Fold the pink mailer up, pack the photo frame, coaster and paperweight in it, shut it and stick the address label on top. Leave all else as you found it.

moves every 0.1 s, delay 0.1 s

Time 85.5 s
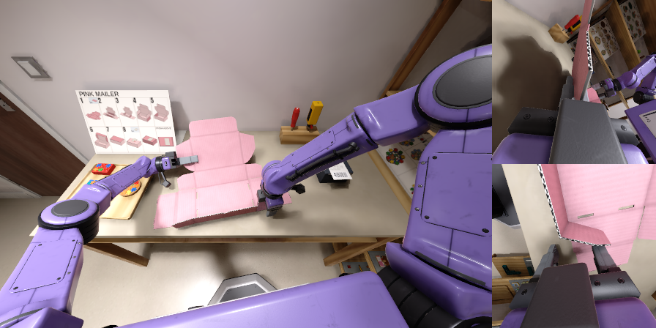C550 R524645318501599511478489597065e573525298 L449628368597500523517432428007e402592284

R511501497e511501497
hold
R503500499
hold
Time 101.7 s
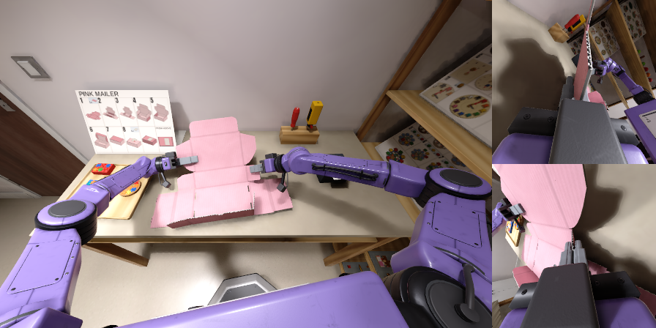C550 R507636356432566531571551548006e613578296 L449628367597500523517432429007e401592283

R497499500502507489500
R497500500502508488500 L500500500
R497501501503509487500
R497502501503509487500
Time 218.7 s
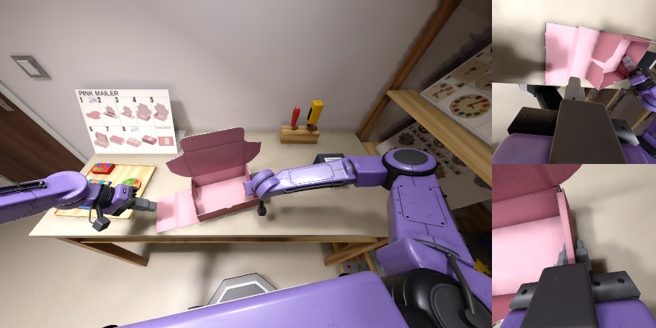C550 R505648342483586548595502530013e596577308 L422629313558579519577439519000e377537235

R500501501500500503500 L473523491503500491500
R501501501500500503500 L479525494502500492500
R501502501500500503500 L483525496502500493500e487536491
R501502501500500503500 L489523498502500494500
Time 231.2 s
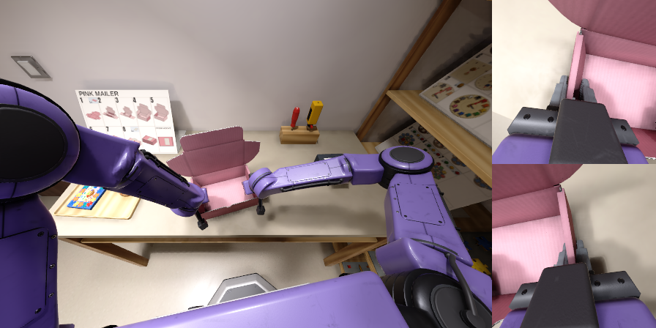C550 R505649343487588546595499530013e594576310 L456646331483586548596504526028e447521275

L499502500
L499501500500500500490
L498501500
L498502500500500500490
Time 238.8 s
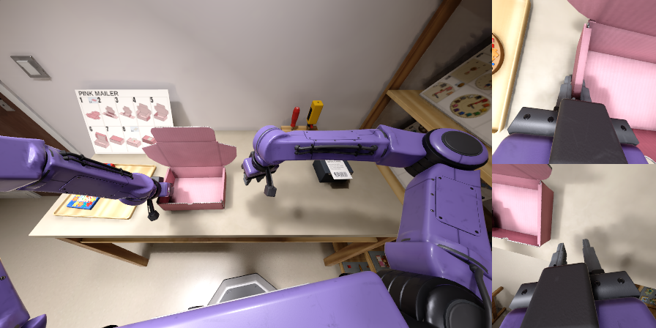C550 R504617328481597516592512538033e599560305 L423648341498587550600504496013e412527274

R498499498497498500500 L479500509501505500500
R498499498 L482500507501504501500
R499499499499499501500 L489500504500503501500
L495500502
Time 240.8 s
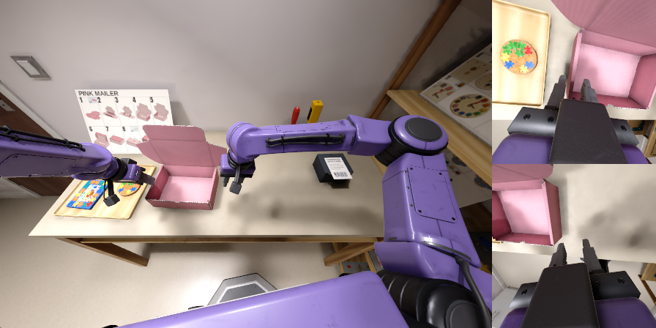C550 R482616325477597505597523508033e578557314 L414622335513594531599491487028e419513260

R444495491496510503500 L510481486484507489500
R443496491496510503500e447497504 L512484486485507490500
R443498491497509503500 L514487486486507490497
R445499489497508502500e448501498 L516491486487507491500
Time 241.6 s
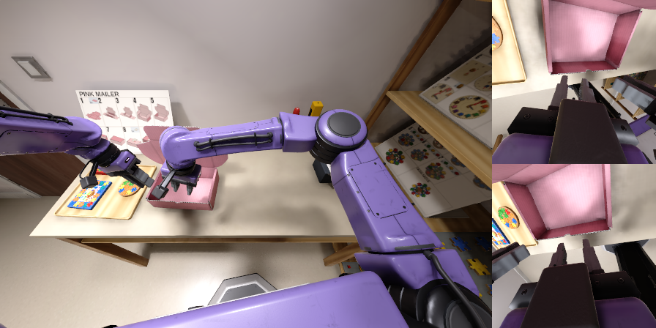C550 R446615319474596502595526485033e546555314 L423614326535593496591465480025e418515263

hold
hold
hold
B500500504
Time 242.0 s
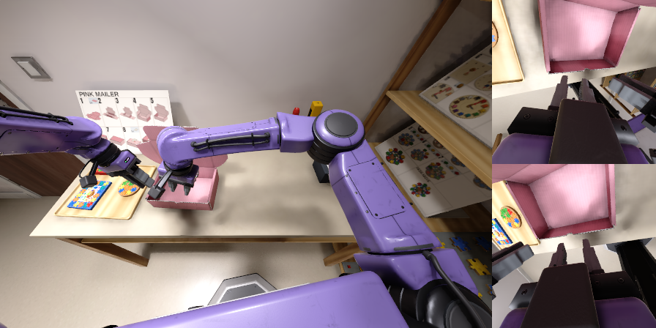C550 R446615319473596502595527485033e546556314 L423614326536593496591464480025e418515263

B500500511
B500500520
B500500527
R499500499 L498500499 B500500535
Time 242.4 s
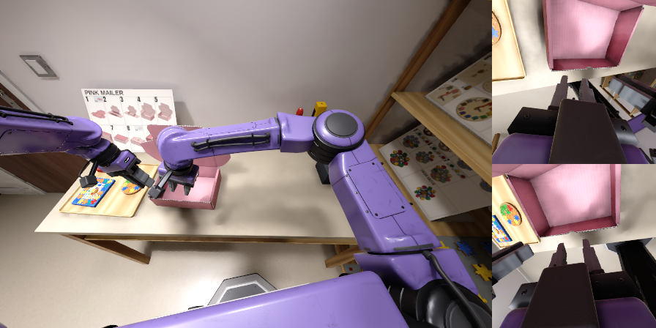C550 R446615319473596502595527485033e545556315 L423614326536593496591464480025e417515262

B500500542
R499500499 B500500549
B500500555
B500500562
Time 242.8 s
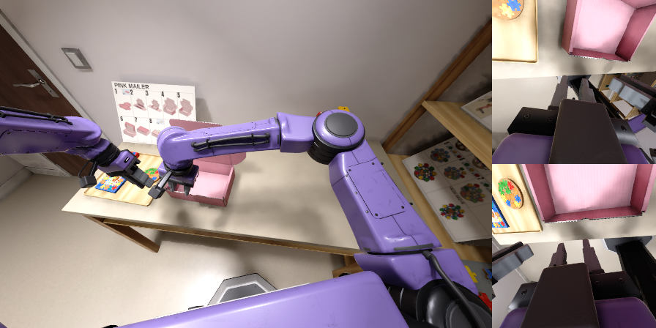C550 R446615319473596502595527485033e544555315 L423614326536593496591464480025e417515261

L500500499500499500500 B500500567
R499500499 B500500572
B500500576
L499499499 B500500579
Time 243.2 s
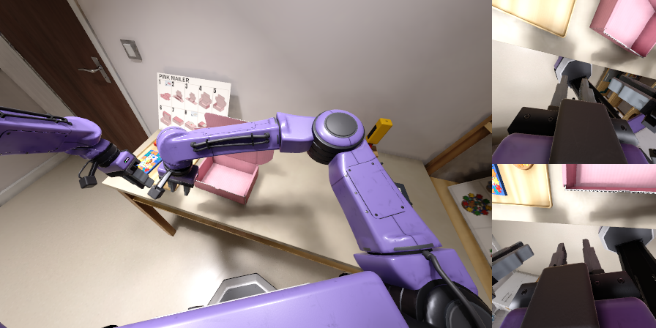C550 R445615319473596502595527485033e543555315 L423614326536593496591464480025e417515260

B500500582
B500500584
B500500586
R500500500500499500500 B500500587
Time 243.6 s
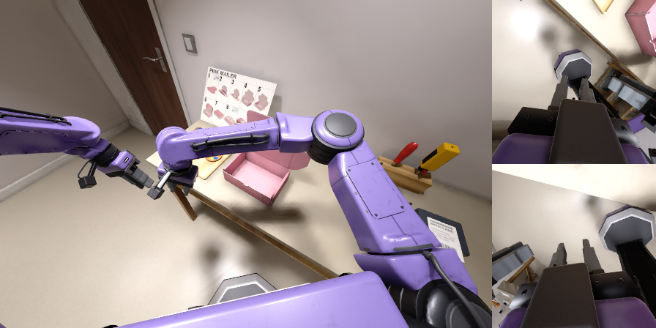C550 R445615319473596502595527485033e542555315 L423614326536593496591464480025e416514259

B500500587
B500500585
B500500583
B500500581
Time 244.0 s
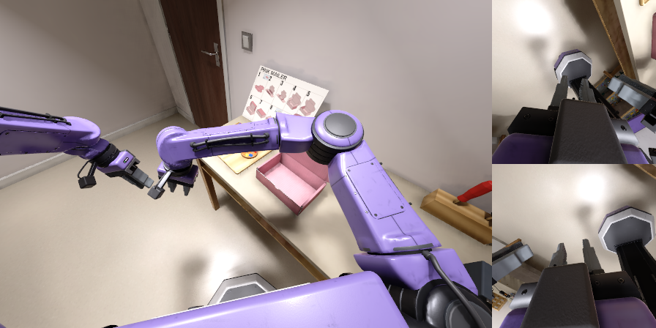C550 R445615319473596502595527486033e543556315 L423614326536593496591464480025e417515260

B500500579
B500500575
B500500570
L501500500 B500500564
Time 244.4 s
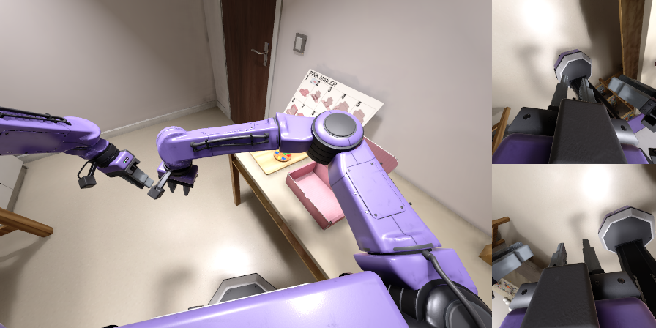C550 R445615319473596502595527486033e543556315 L423614326536593496591464480025e417515260

R501499500 B500500559
B500500552
B500500546
R501500500 B500500539
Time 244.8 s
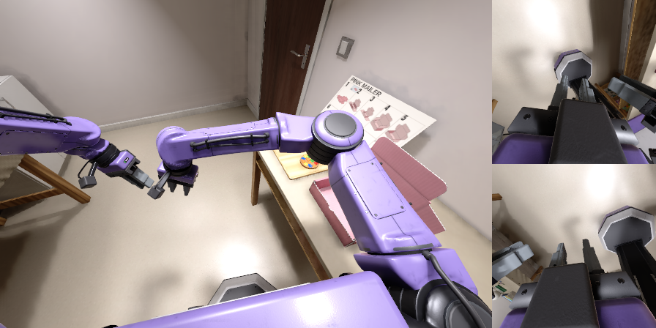C550 R445615319473596502595527486033e544556315 L423614326536593496591464480025e417515261

B500500532
L501500501 B500500523
L502500501 B500500515
R502500501500501500500 B500500507
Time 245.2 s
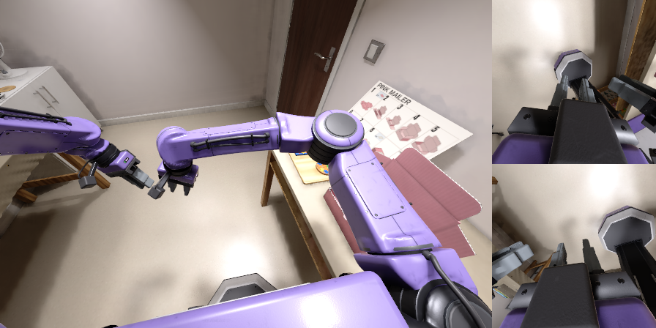C550 R446615319473596502595527486033e545556314 L423614326536593496591464480025e418515262

B503500502
L501499500 B512500500
L500500501500501500500 B523500500
B534500500
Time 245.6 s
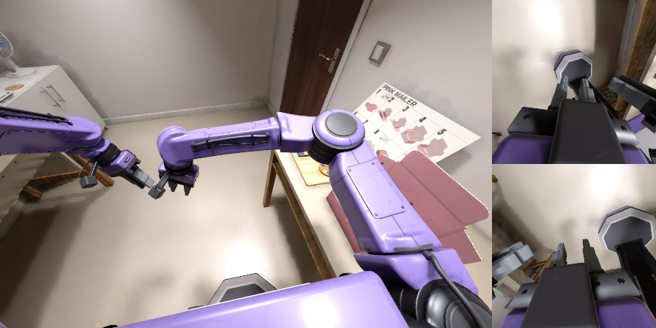C549 R446615320473596502595527486033e545555317 L423613326536593497591464480025e417515265

B543500499
L500501503 B552500499
B559500500
B564500500
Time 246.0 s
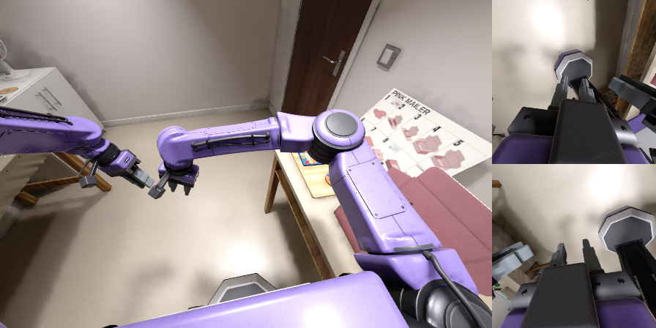C550 R446615320473596502595527485033e545555318 L423613326536593496591464480025e417515266

B567500500
B569500500
R500500500 B569500501
B567500500
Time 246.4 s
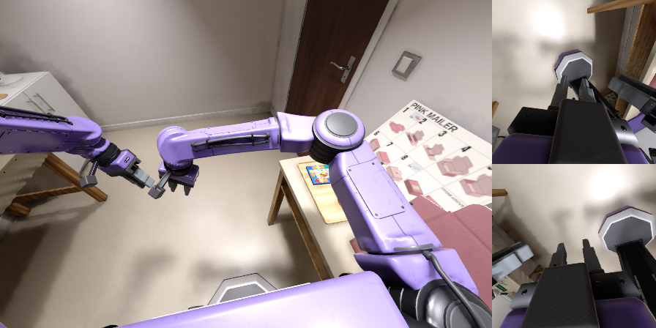C550 R446615319473596502595527485033e545555318 L423614326536593496591464480025e417515266

B563500500
B558500500
B550500501
B541500500
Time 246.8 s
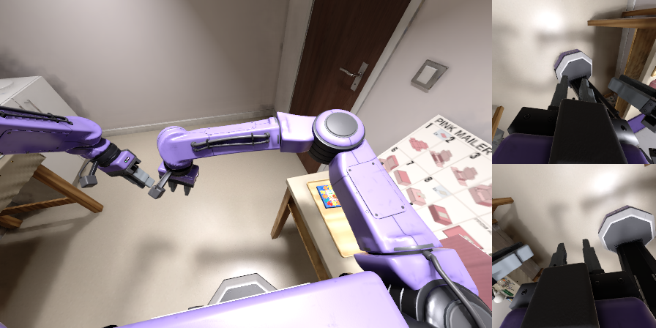C550 R446615319473596502595527485033e545555316 L423614326536593496591464480025e418515264

B531500500
B521500500
B510500500
B503500497
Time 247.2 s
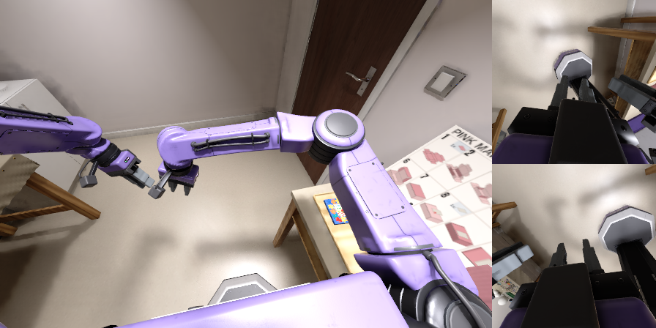C550 R446615319473596502595527485033e546555313 L423614326536593496591464480025e418515262

B500500490
B499500482
B499500473
B500500465
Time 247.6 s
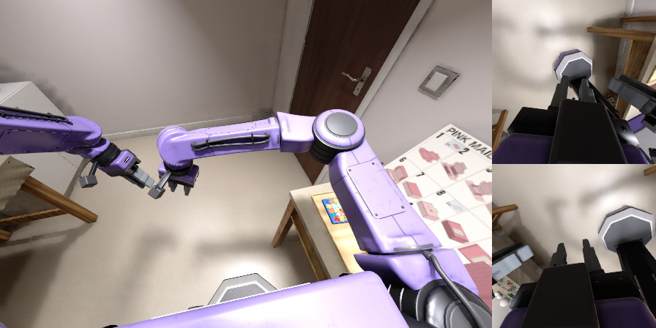C550 R446615319473596502595527485033e547555314 L423614326536593496591464480025e419515264

R501500501 L502500501 B500500456
B500500449
B500500443
R502500500 B500500438
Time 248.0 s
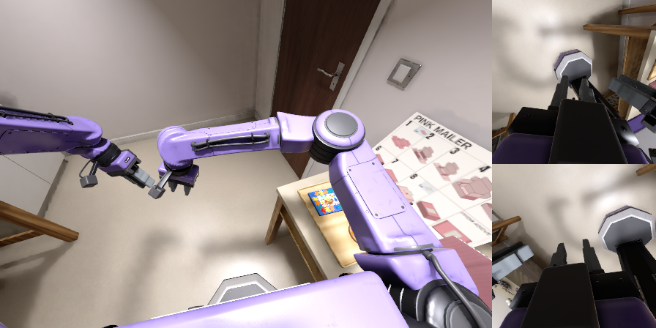C550 R446615319473596502595527485033e548555313 L423614326536593496591464480025e419515265

B500500432
B500500426
B500500422
R501499500 B500500419
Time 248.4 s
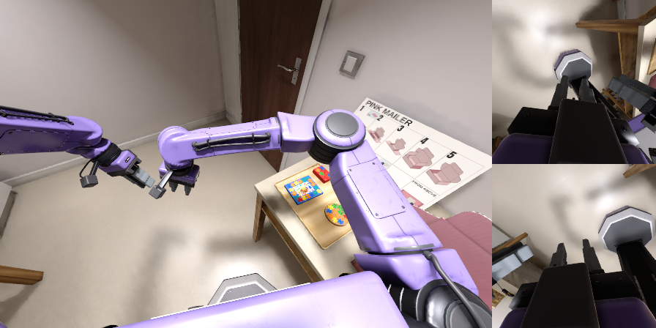C550 R446615319473596502595527485033e549555313 L423614326536593496591464480025e420515265

L501500500 B500500417
B500500415
B500500414
L501499500 B500500414
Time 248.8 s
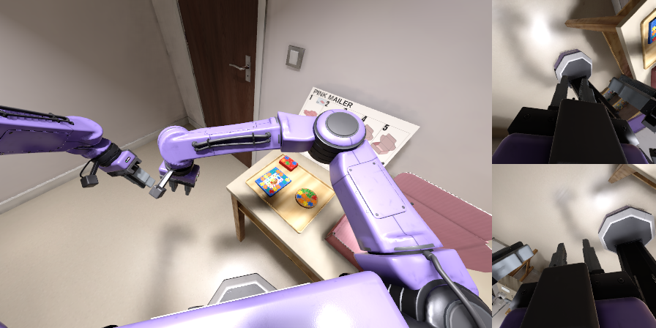C550 R446615319473596502595527485033e549555313 L424614326536593496591464480025e420515265

B500500415
B500500417
B500500419
B500500423
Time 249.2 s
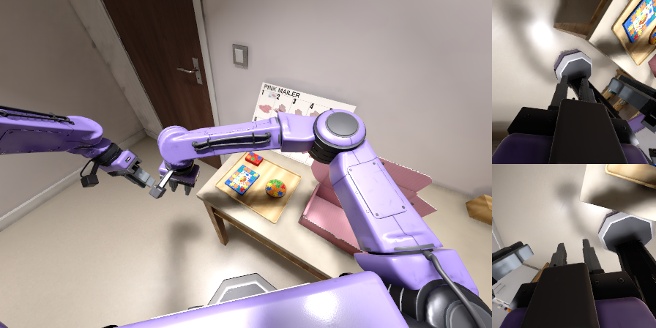C550 R446615319473596502595527485033e549555313 L424614326536593496591464480025e419515265

B500500427
B500500432
L499500499 B500500437
B500500444
